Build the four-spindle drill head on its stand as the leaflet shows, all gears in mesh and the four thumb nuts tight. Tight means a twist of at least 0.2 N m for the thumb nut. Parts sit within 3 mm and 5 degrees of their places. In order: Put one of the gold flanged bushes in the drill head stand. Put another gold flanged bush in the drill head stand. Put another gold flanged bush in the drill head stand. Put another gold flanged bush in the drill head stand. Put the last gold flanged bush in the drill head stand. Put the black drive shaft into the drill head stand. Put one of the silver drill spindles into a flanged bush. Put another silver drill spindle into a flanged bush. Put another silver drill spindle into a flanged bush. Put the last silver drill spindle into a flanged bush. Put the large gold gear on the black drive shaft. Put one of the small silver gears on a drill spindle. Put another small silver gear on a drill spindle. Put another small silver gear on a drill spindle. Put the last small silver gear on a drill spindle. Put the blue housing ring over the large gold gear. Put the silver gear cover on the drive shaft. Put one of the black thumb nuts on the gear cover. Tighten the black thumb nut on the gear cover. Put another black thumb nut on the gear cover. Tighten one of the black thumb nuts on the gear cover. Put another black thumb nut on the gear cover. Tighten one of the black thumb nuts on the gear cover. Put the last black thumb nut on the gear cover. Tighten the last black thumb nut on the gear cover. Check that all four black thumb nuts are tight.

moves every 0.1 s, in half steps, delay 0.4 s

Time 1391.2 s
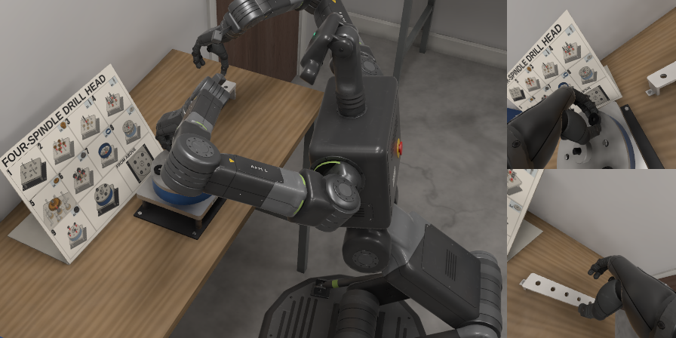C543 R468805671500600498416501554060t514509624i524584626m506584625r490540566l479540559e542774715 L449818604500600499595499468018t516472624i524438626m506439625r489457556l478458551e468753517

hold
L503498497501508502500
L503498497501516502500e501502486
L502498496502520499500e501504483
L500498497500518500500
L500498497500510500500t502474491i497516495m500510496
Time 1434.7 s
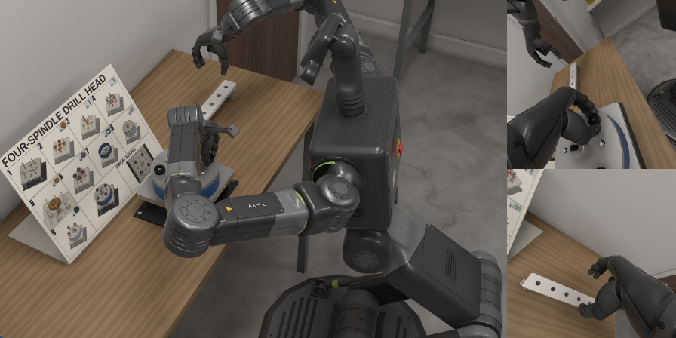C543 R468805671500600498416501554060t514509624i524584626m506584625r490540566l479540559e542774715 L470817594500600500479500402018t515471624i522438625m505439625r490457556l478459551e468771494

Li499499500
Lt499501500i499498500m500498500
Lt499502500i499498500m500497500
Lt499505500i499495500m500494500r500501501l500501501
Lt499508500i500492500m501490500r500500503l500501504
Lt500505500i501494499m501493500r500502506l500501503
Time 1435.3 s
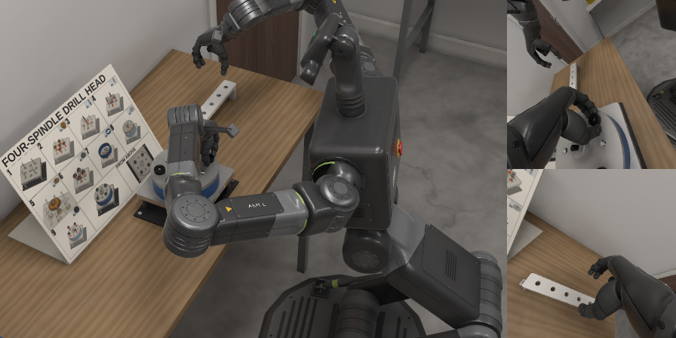C543 R468805671500600498416501554060t514509624i524584626m506584625r490540566l479540559e542774715 L469817594500600500479500402022t516473624i523436626m505437625r490457556l478459551e468771494

Lt500502500m501496500r500501503l501501506
Li501499500r500503504
Lr500502504
Li501500500l500500502
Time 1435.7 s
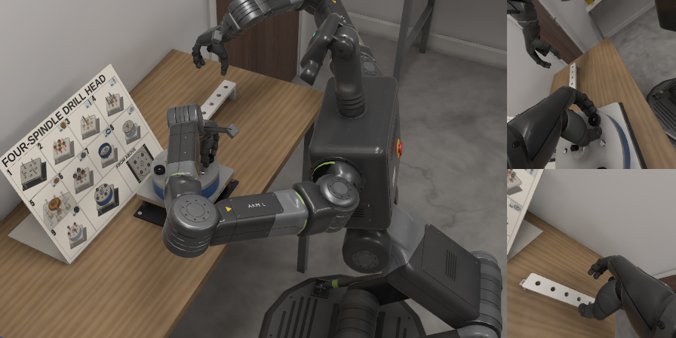C543 R468805671500600498416501554060t514509624i524584626m506584625r490540566l479540559e542774715 L469817594500600500479500402032t515478624i522431626m505431625r490457557l478459553e468771494

hold
Lr500499501
Lr500499501
hold
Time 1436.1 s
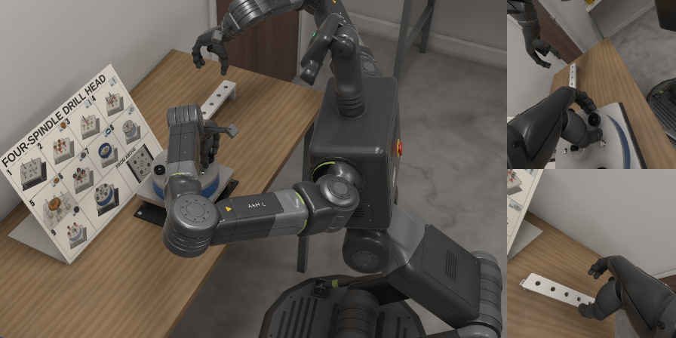C543 R468805671500600498416501554060t514509624i524584626m506584625r490540566l479540559e542774715 L470817594500600500478500402038t515480624i523427626m506427625r490460563l479460558e468771494

Lr500500501
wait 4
L502492499
L502484499
L500472500
L499462498500498500500
L496452495500490500500
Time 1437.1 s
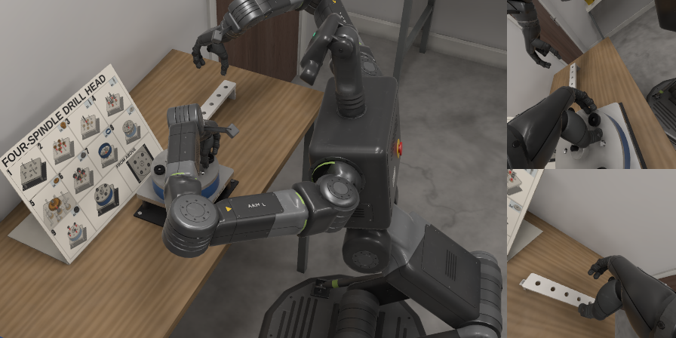C543 R468805671500600498416501554060t514509624i524584626m506584625r490540566l479540559e542774715 L470817594500600499478499402038t515480624i524428625m506427625r490460566l479460559e468771494

L495448494501478502500
L489458491501470502500e519468486
L484472490500468500500e518472484
L480486489500468500500e515480487
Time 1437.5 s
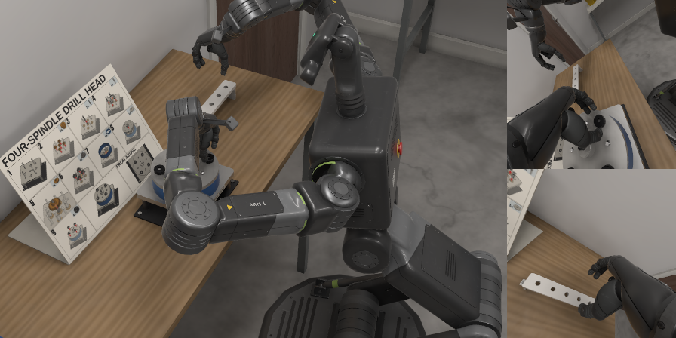C543 R468805671500600498416501554060t514509624i524584626m506584625r490540566l479540559e542774715 L469811594500600500480500402038t515480624i524427625m506427625r490460566l479460559e468769494

L478494487500468500500e515484487
L478500487500468500500e512488490
L477498488500468500500e512488490
L478496490501470502500e512484492
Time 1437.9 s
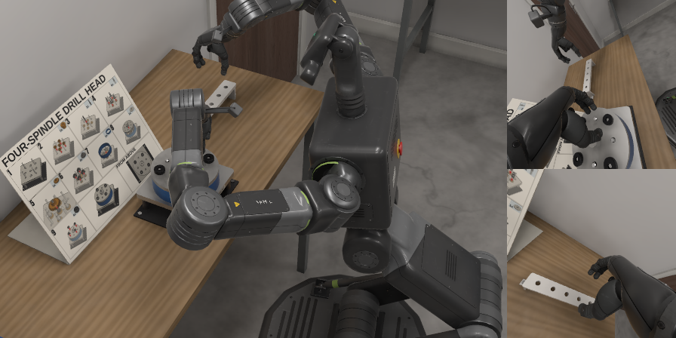C543 R468805671500600498416501554060t514509624i524584626m506584625r490540566l479540559e542774715 L466804593500600500501500400038t515480624i524427625m506427625r490460566l479460559e472763492

L478500490500470500500
L477498491501468502500
L475502490500468500500
L477498488500468500500
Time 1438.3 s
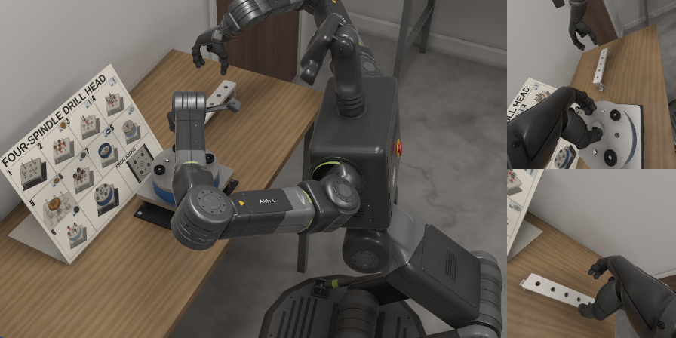C543 R468805671500600498416501554060t514509624i524584626m506584625r490540566l479540559e542774715 L461804591500600500524500403038t515480624i524427625m506427625r490460566l479460559e474760489

L477496488498468501500
L478498490500468503500
L477498491500468500500e507482508
L477498491500468500500e505480509
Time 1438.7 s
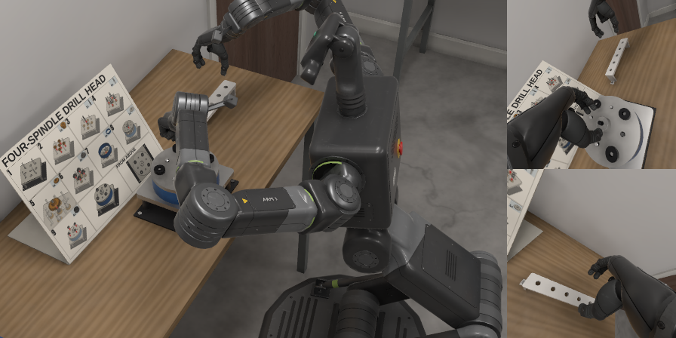C543 R468805671500600498416501554060t514509624i524584626m506584625r490540566l479540559e542774715 L456804589500600500545500411038t515480624i524427625m506427625r490460566l479460559e476758489

L477498491500470500500e504484510
L478498490501470502500
L478500487498468501500
L480496489498468501500
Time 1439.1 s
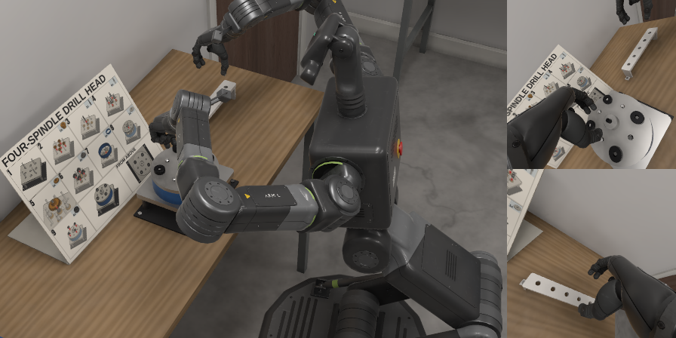C543 R468805671500600498416501554060t514509624i524584626m506584625r490540566l479540559e542774715 L450804587500600500565500424038t515480624i524427625m506427625r490460566l479460559e477755489

L478502490500468500500
L479512491500470500500
L479522491500474500500
L483530493500480500500
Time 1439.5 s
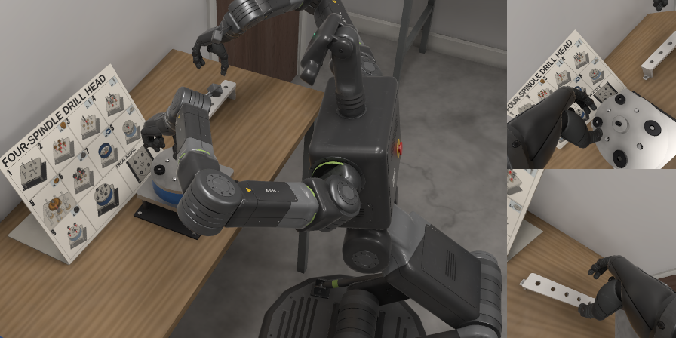C543 R468805671500600498416501554060t514509624i524584626m506584625r490540566l479540559e542774715 L445804585500600500580500440038t515480624i524427625m506427625r490460566l479460559e478752491

L489534494500484500500e492502512
L496526495498490501500
L497516497500494503500
L499508498
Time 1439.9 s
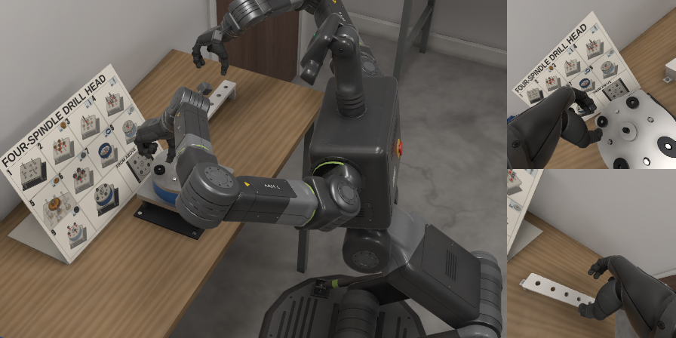C543 R468805671500600498416501554060t514509624i524584626m506584625r490540566l479540559e542774715 L440807584500600500591500458038t515480624i524427625m506427625r490460566l479460559e477751494

L502502499
hold
hold
hold
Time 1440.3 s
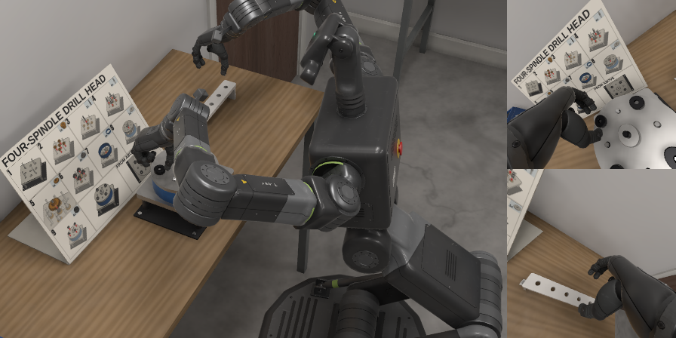C543 R468805671500600498416501554060t514509624i524584626m506584625r490540566l479540559e542774715 L439813583499600500593500464038t515480624i524427625m506427625r490460566l479460559e476751496

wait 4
L503502500
L504506502
L507510502
L506512500
L504512499
L502512499
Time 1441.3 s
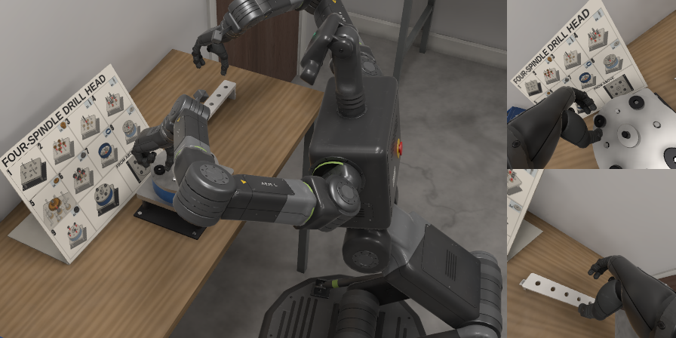C543 R468805671500600498416501554060t514509624i524584626m506584625r490540566l479540559e542774715 L439813583499600500593501464038t515480624i524427625m506427625r490460566l479460559e476751496

L502510499
L502508499
hold
hold
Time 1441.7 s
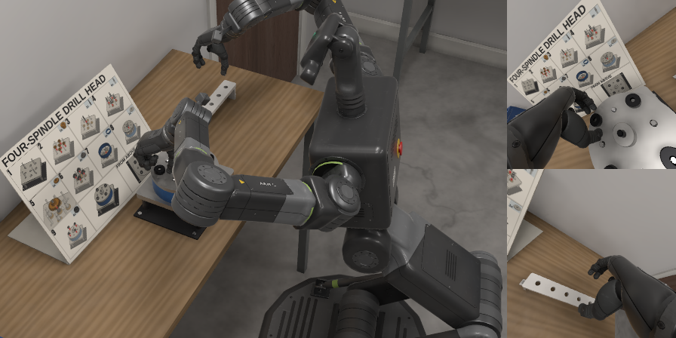C543 R468805671500600498416501554060t514509624i524584626m506584625r490540566l479540559e542774715 L440816584499600500593500464038t515480624i524427625m506427625r490460566l479460559e475752497

hold
hold
hold
hold
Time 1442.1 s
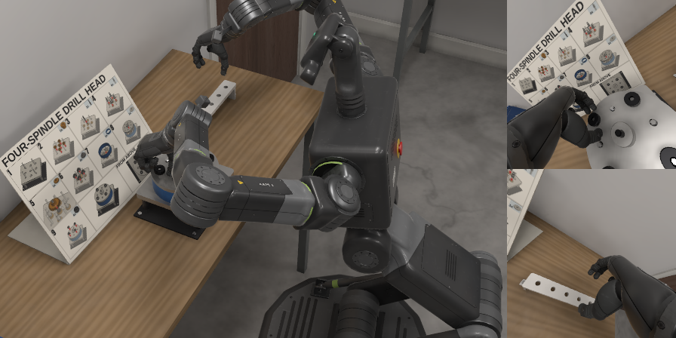C543 R468805671500600498416501554060t514509624i524584626m506584625r490540566l479540559e542774715 L440818584499600500593501464038t515480624i524427625m506427625r490460566l479460559e474753497

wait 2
Lt500495500i500505500m500505500
hold
Lt500495500m500505500
Lt500496500i500505500m500505500
Lt500496500m500505500
Lt500496500i500505500m500505500
Lt500501500i500505500m500505500
Lt500495499i499502499m500502499
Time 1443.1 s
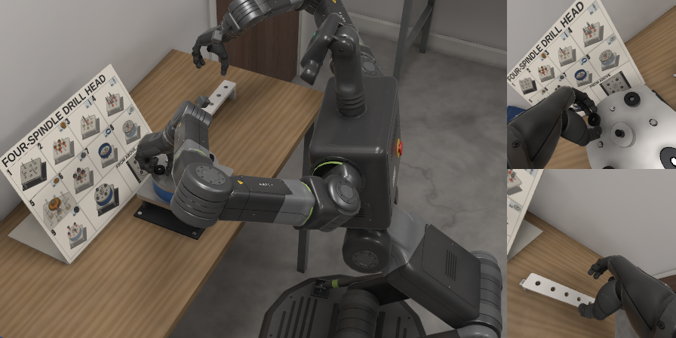C543 R468805671500600498416501554060t514509624i524584626m506584625r490540566l479540559e542774715 L440818584499600500593501464027t515475624i524432625m506432625r490460566l479460559e474753497

Lt502479494i498509497m500509496r500500498l500500498
Lt504465486i497515494m500514492r500500497
Lt504462482i498518493m499517491l501500497
Lt504462483i498519493m499518492r500500497
Lt503463483r500500497l501499498
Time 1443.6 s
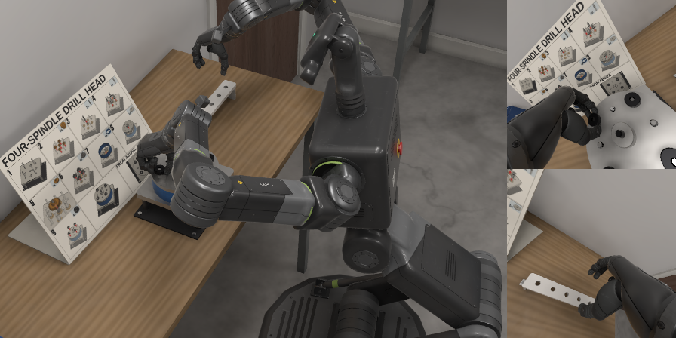C543 R468805671500600498416501554060t514509624i524584626m506584625r490540566l479540559e542774715 L440818584499600500593501464022t515473624i524437625m506437625r490460566l479460559e474753497

Lr500500497l500500498
Lt502466484i495517493m500516492r500500497l500500498
Lt502465484l500500498
Lt503463483i496518493m501517492r500499497l500499498
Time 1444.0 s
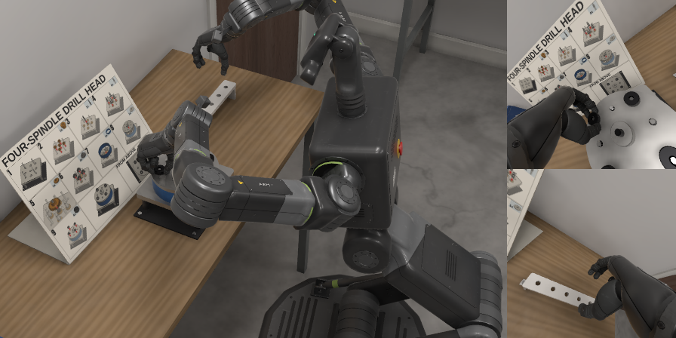C543 R468805671500600498416501554060t514509624i524584626m506584625r490540566l479540559e542774715 L440818584499600500593500464017t516470624i525438625m505438625r490460562l479460556e474753497

L500498497500502500500l500499498
L500498497500510500500l500499498
L502498499500516500500r499499499
L502498499500520500500
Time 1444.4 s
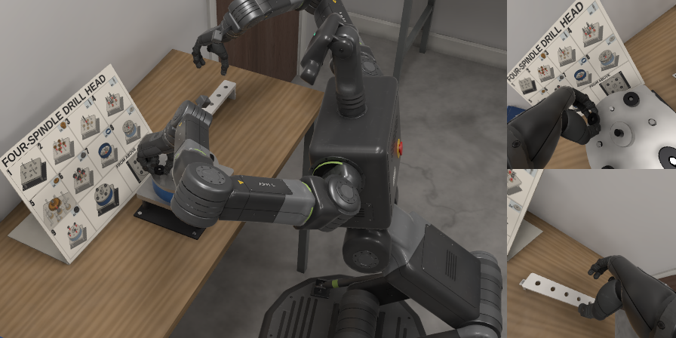C543 R468805671500600498416501554060t514509624i524584626m506584625r490540566l479540559e542774715 L440818584499600500593501464017t515470624i523438625m504438625r490460559l479460554e474753497

L502498499500516500500
Lt500463482m498518491r500499499l500499499
hold
L502498499500502500500
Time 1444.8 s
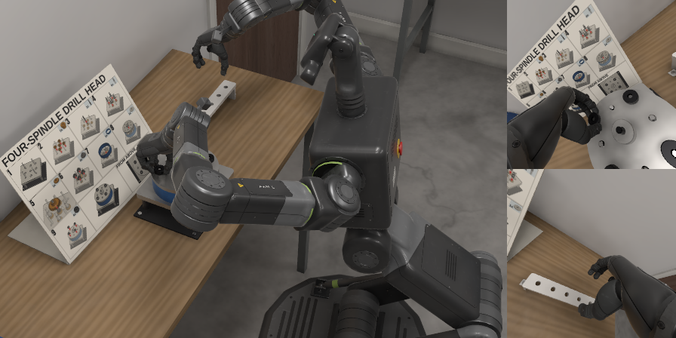C543 R468805671500600498416501554060t514509624i524584626m506584625r490540566l479540559e542774715 L440818584499600500590500457018t518471624i525438625m507438625r490459557l478459552e474754496

hold
hold
hold
hold
Lt498464483r500499500
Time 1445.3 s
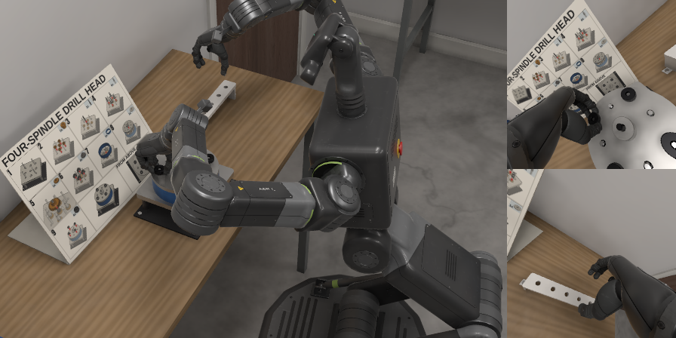C543 R468805671500600498416501554060t514509624i524584626m506584625r490540566l479540559e542774715 L440818584499600500588500452017t519470624i525438625m505438625r490458556l478458551e474755494

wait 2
L500498500500508500500e503498495
L500496500500516500500e504502489
L502496499500520500500e502508487
L502498499502518499500e502510487
L502498499503512500500
hold
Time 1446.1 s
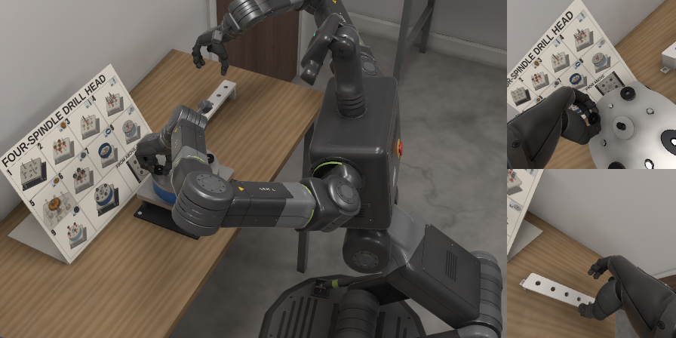C543 R468805671500600498416501554060t514509624i524584626m506584625r490540566l479540559e542774715 L440818584500600500586500449017t516470624i525438625m505438625r490457556l478458551e475755494

hold
hold
hold
hold
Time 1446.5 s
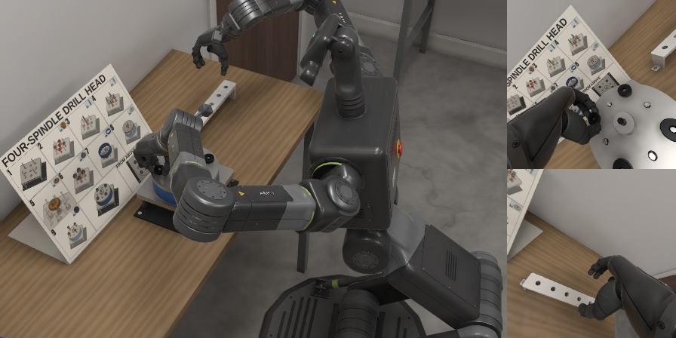C543 R468805671500600498416501554060t514509624i524584626m506584625r490540566l479540559e542774715 L440818584500600501581501441017t517470624i525438625m505439625r490457556l478458551e475757491

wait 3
L500498500498510501500
L500498500498518501500
L502498499500520500500t498464483m500516492
L503498500502518499500
L503498500500512500500
hold
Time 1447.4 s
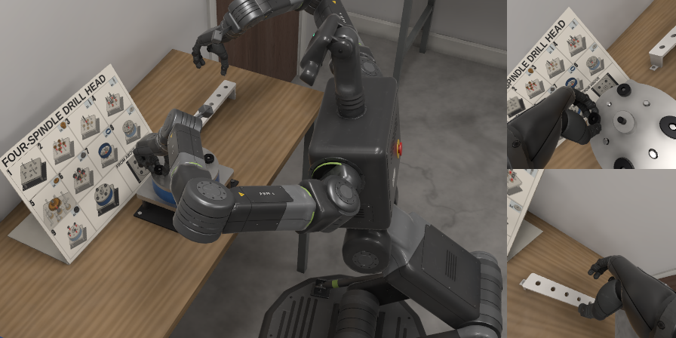C543 R468805671500600498416501554060t514509624i524584626m506584625r490540566l479540559e542774715 L440818584499600500578501438017t517470624i525438625m505439625r490457556l478458551e475757491

hold
hold
hold
Lt496464483i496520492m500515493
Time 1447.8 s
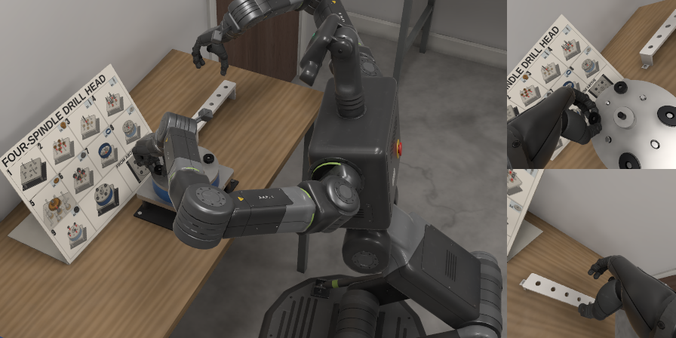C543 R468805671500600498416501554060t514509624i524584626m506584625r490540566l479540559e542774715 L440818584500600500572500430017t518470624i525438625m505440624r490457556l478458551e475759489

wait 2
L503498500500510500500
L501498502500518500500
L503498500500522500500
L503498500500520500500
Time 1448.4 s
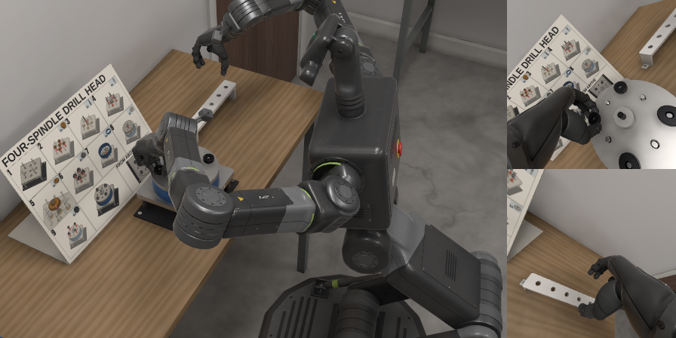C543 R468805671500600498416501554060t514509624i524584626m506584625r490540566l479540559e542774715 L440818584499600500572500430016t518470624i526438625m505439625r490457556l478458551e475759489

Lt495464483
L503498500500506500500
hold
hold
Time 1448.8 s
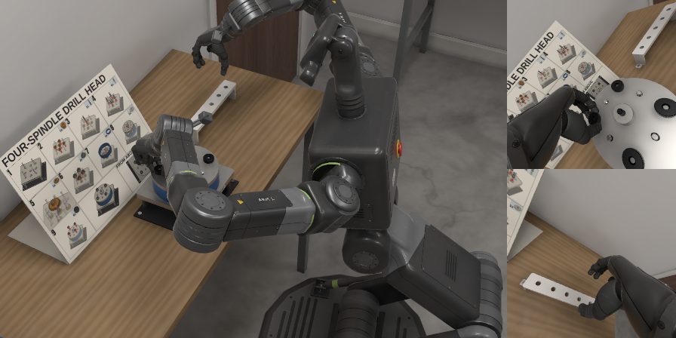C543 R468805671500600498416501554060t514509624i524584626m506584625r490540566l479540559e542774715 L440818584499600500564500423016t518470624i526438625m505440625r490457556l478458551e475761488

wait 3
Lt494464483i494520492m500514493
hold
Lt497471489i496516494m500512495
Lt497488497i500507498m501505498
Lt501500500i502500500m501500500
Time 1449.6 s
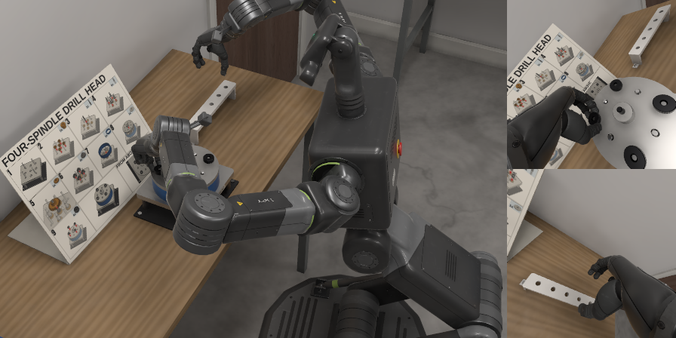C543 R468805671500600498416501554060t514509624i524584626m506584625r490540566l479540559e542774715 L440818584500600500561500421016t518470624i526438625m505440625r490457556l478458551e475761488

L503498500t500501500i501499500m500499500
Lt499501500i501498500m500498500
Lt499501500i501498500m500498500
Lt499504500i501495500m500495500r500500501l500501501
L502498499t498508500i499492500m500490500r500500503l500502503
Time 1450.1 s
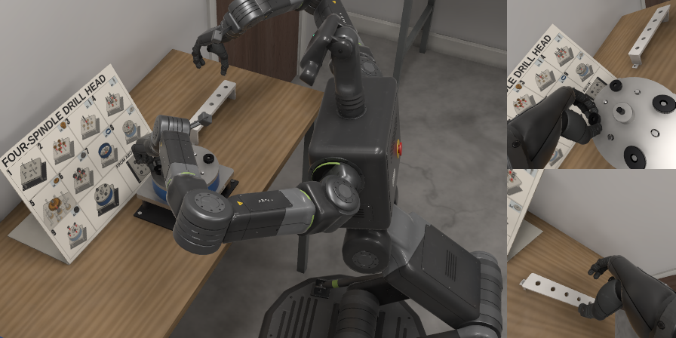C543 R468805671500600498416501554060t514509624i524584626m506584625r490540566l479540559e542774715 L440818584499600500561500421019t518472625i525437625m505439625r490457556l478458551e475761488

Lt497507500m501490500r500501504l501503504
Lt498503500i498496500m501495500r500502507l501502505
Ll500501503
Lt499499500r500500503l500500502
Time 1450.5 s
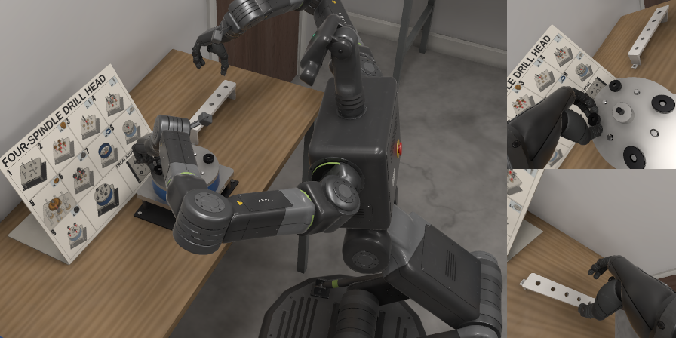C543 R468805671500600498416501554060t514509624i524584626m506584625r490540566l479540559e542774715 L440818584499600500561500421025t518474625i526434625m505435625r490457556l478458551e475761488

Lr500500502l500500502
Lr500500502
hold
Lr500501501l501500502
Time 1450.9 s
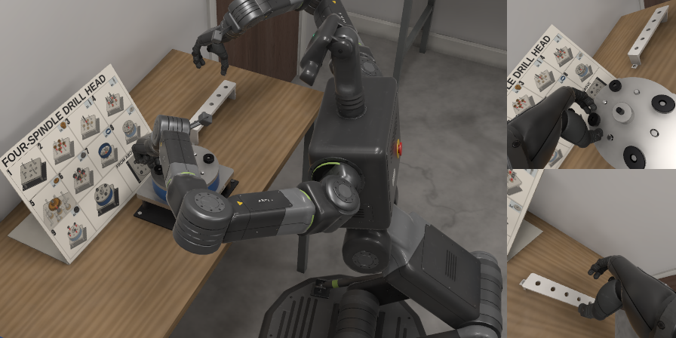C543 R468805671500600498416501554060t514509624i524584626m506584625r490540566l479540559e542774715 L440818584500600500561500420038t516480625i524427625m506427625r490459563l478461556e475762488

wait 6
L502492499e503492500
L503484497e504488499
L503472497
L505466496500496500500
L509462495500486500500
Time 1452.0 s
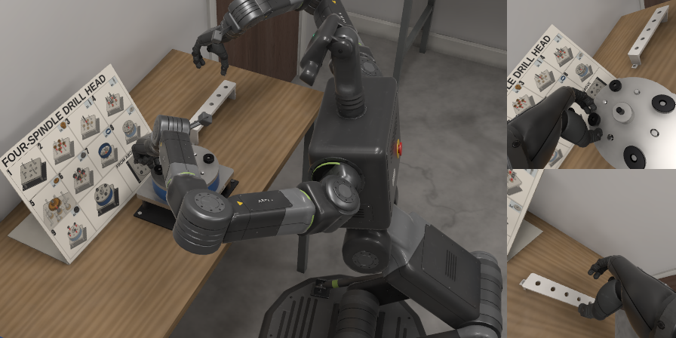C543 R468805671500600498416501554060t514509624i524584626m506584625r490540566l479540559e542774715 L440818584500600500561500421037t515479625i524427625m506427625r490460566l479461560e475762488

L512460492502476499500
L516468491502470499500
L518480490500470500500e515470505
L521490490500470500500
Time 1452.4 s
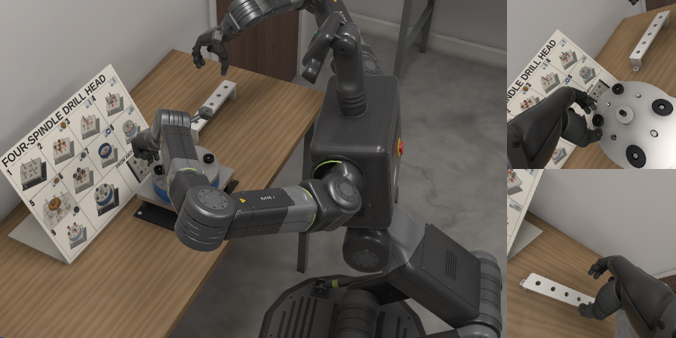C543 R468805671500600498416501554060t514509624i524584626m506584625r490540566l479540559e543773715 L440812583499600500562500422037t515479625i524427625m506427625r490460566l479461560e476759488

L519496489500468500500
L519498489499468498500
L522498489499470498500
L522498489498470501500
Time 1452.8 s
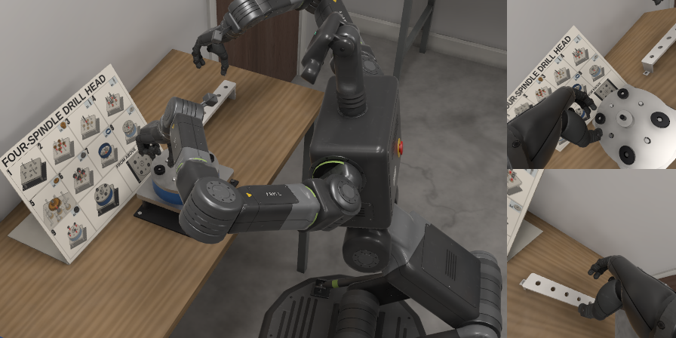C543 R468805671500600498416501554060t514509624i524584626m506584625r490540566l479540559e543773715 L443807582500600501577500437037t515479625i524427625m506427625r490460566l479461560e479754488

L522498489498470501500
L522496489500470500500e510474518
L521496490500470500500e511472519
L521498487500468500500
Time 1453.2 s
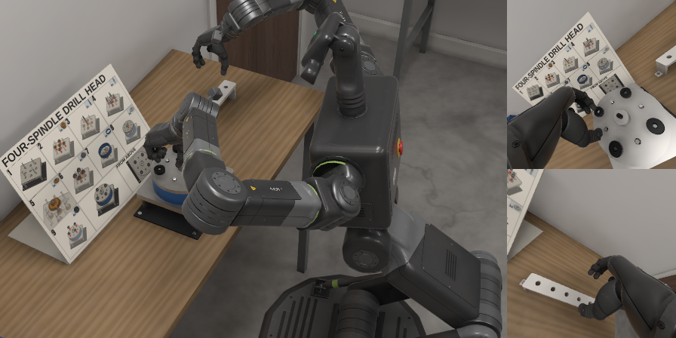C543 R468805671500600498416501554060t514509624i524584626m506584625r490540566l479540559e542773715 L447807580500600500590500456037t515479625i524427625m506427625r490460566l479461560e481749489

L521500487499468498500
L519498489499470498500
L521498490500470500500
L519502489500470500500
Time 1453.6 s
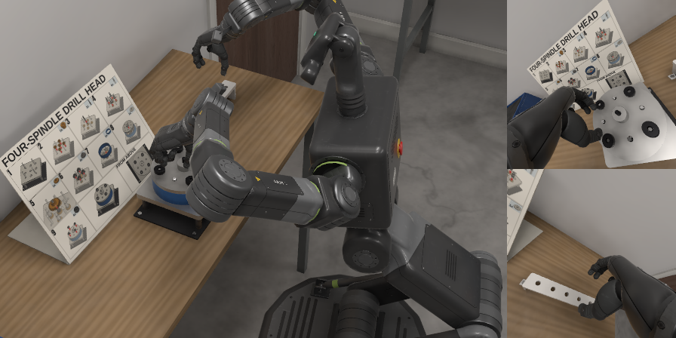C543 R468805671500600498416501554060t514509624i524584626m506584625r490540566l479540559e542774715 L451806578500600500597500477037t515479625i524427625m506427625r490460566l479461560e483744492

L521508490500470500500
L516520491500474500500
L515528493500480500500e497490527
L510526494499486498500
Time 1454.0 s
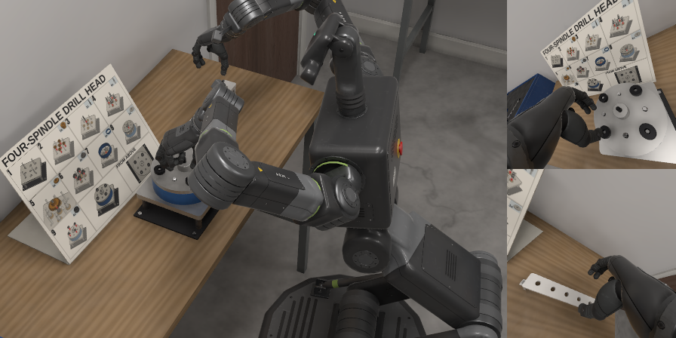C543 R468805671500600498416501554060t514509624i524584626m506584625r490540566l479540559e542774715 L455807575500600500600500499037t515479625i524427625m506427625r490460566l479461560e484740497

L507514496500492500500
L506506498500496500500
hold
hold
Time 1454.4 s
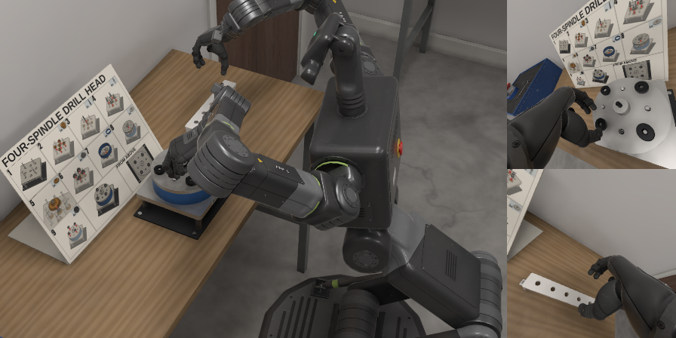C543 R468805671500600498416501554060t514509624i524584626m506584625r490540566l479540559e542774715 L458811574500600500599500517037t515479625i524427625m506427625r490460566l479461560e483738502

hold
hold
hold
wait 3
L503502497
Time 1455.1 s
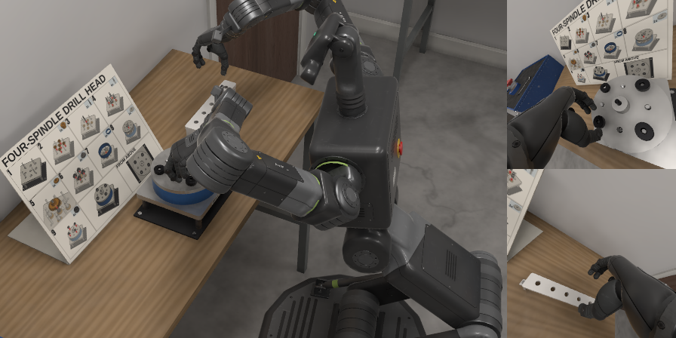C543 R468805671500600498416501554060t514509624i524584626m506584625r490540566l479540559e542774715 L459813574500600500598500519037t515479625i524427625m506427625r490460566l479461560e483737504

L504508499
L504510499
L504512499
L503512500
L502512499
L502508499
L503506497
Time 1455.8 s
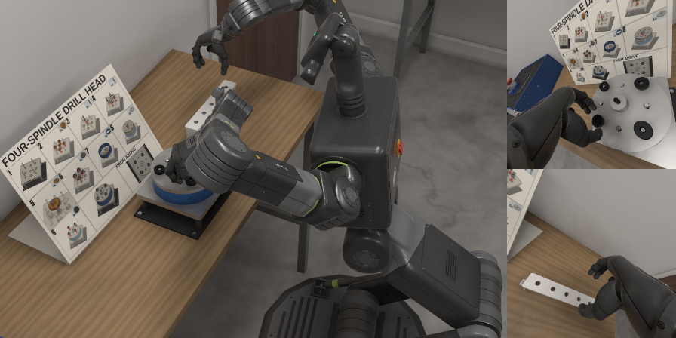C543 R468805671500600498416501554060t514509624i524584626m506584625r490540566l479540559e542774715 L459814574500600500598500519037t515479625i524427625m506427625r490460566l479461560e482738504

hold
hold
L500498497
hold
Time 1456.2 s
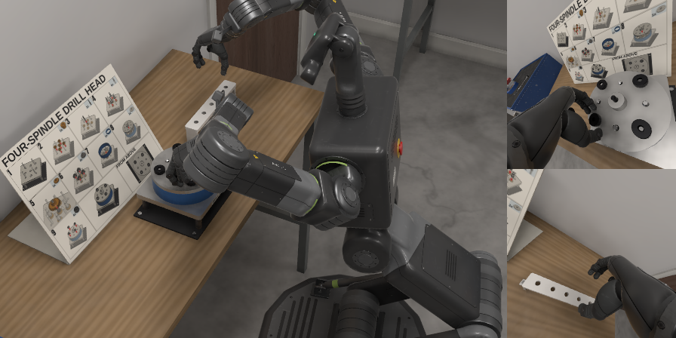C543 R468805671500600498416501554060t514509624i524584626m506584625r490540566l479540559e542774715 L460817574500600500598500519037t515479625i524427625m506427625r490460566l479461560e481738505

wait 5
Lt500497500i500503500m500502500
Lt500494500i500505500m500505500
Li500505500m500505500
Lt500495500i500506500m500505500
Lt500495500i500505500m500505500
Lt500495500i500506500m500505500
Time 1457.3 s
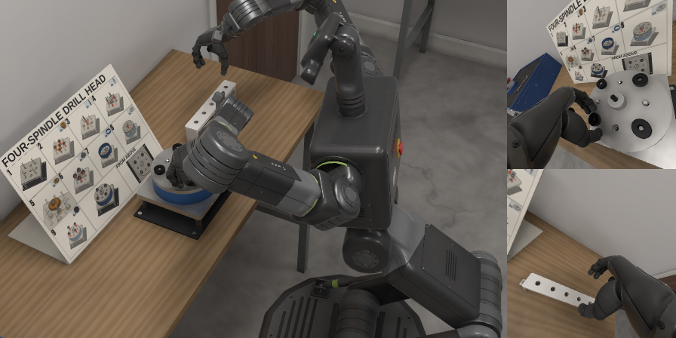C543 R468805671500600498416501554060t514509624i524584626m506584625r490540566l479540559e542774715 L460817574500600500598500519036t515479625i524428625m506427625r490460566l479461560e481739505

Lt500500499i500506500m500505500
Lt500498500i500502500m500501500
Lt501484495i499507497m500506497r500500499l500500499
Lt503469489i497513495m499512494r500500497l500500497
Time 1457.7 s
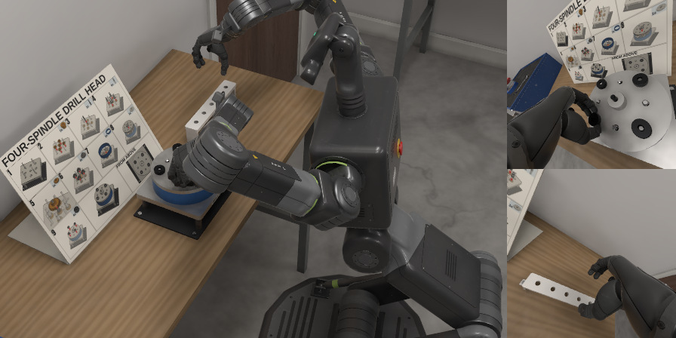C543 R468805671500600498416501554060t514509624i524584626m506584625r490540566l479540559e542774715 L460817574500600500598500519024t515473625i524435626m506434625r490460566l479461560e481739505

Lt505459481i496519492m499517491
Lt504461482i497520492r500500497l501500497
Li497520492r500500497l501499498
L500498497r500500497l501499498
Lr500500497l500500498
